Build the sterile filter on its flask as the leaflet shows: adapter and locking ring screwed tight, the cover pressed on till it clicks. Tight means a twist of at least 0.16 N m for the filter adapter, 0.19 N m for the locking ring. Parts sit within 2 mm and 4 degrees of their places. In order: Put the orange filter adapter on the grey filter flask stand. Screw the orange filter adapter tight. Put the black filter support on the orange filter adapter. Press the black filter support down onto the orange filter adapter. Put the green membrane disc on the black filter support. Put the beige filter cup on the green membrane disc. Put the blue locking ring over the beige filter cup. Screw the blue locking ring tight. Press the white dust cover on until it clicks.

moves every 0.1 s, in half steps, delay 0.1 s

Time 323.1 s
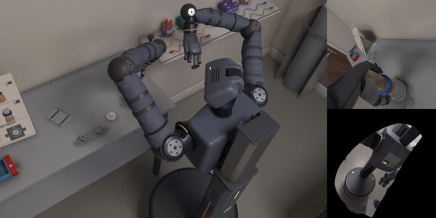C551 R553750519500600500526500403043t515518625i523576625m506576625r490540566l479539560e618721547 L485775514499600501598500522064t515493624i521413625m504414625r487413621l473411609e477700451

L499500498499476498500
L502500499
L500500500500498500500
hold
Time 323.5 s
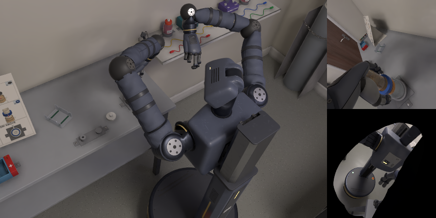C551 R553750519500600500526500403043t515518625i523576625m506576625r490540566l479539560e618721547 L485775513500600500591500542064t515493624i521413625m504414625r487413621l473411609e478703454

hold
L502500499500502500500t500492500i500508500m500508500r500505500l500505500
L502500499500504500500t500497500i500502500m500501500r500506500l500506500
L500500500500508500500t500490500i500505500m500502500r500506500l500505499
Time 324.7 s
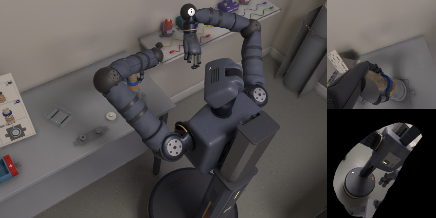C551 R553750519500600500526500403043t515518625i523576625m506576625r490540566l479539560e618721547 L486776513500600500588500453052t516485624i521420626m504418625r487424621l473422609e466703439

L500502496500614500500
L498500494502604499500
L496500495501594497500e456556440
L497502497499588498500
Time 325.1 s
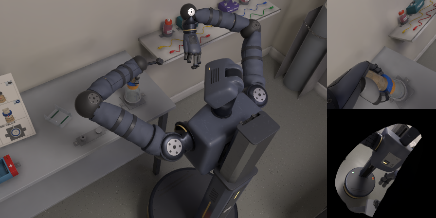C551 R553750519500600500526500403043t515518625i523576625m506576625r490540566l479539560e618721547 L487776512500600500526500403051t517485624i522419626m504418626r487424621l473422609e452713421

L497500497500584500500
L495500498500582500500e469576493
L495502498499584498500t498479496
L493502499499586498500
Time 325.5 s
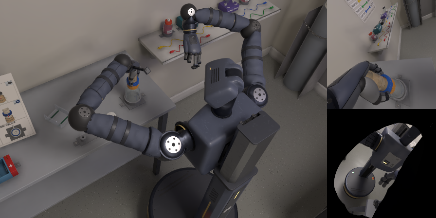C551 R553750519500600500526500403043t515518625i523576625m506576625r490540566l479539560e618721547 L486776511499600500464500407051t517485624i522419626m504417626r487424621l473422609e446726416

L494502500499590498500
L494502500497600499500
L492502501497610499500e514530583
L493502503497616499500e527518597
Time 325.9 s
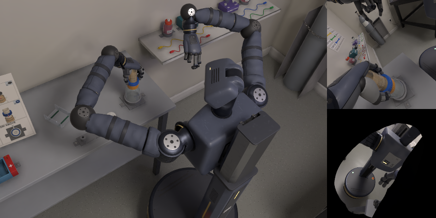C551 R553749519500600500526500403043t515518625i523576625m506576625r490540566l479539560e618721547 L485776511499600501412499453051t517484624i522419626m504417626r487424621l473422609e444737424

L495500504497616499500t497480496i499513498r500503500e539510605
L495502504498616501500
L496502506498612501500e555498596
L498500505498600501500e553482578
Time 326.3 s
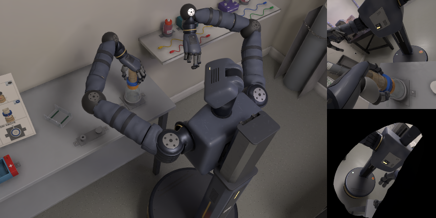C551 R553750519500600500526500403043t515518625i523576625m506576625r490540566l479539560e618721547 L484776511500600501407500537051t516484624i521418625m504417626r487424622l473422609e451740445

L500500506498586501500e554448558
L502500506499578503500e562410541
L502500504499576503500e570402534
L500500504498572501500e568422528
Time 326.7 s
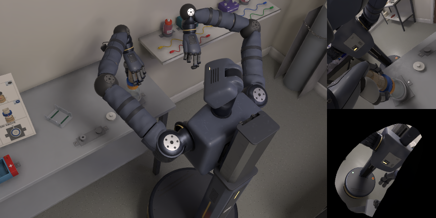C551 R553750519500600500526500403043t515518625i523576625m506576625r490540566l479539560e618721547 L484776512500600501448499585051t516484624i521419625m504417626r487424622l473422609e463729458

L502500504498554501500e549450519
L502498504501536502500
L501500502501518502500e515486505
hold
